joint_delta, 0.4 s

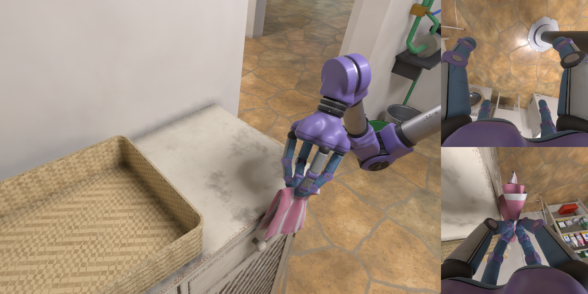R joints 22 20 127 112 -154 23, 540 -214 1087, 38 36 -85, 22 86 46, 2, tips 0 -11 179, 12 3 179, 2 10 180, -11 -3 180. L joints 24 138 127 -70 103 -98, 328 364 1309, 0 0 -100, 0 -100 0, 195, tips 0 110 179, 110 0 179, 0 -110 179, -110 0 179. Camera 851 246 1632, -19 -74 -64, -98 22 4

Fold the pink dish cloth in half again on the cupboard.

R507528420487514443498t500531476i455497460m498453458r546504459 L500500500500500500500
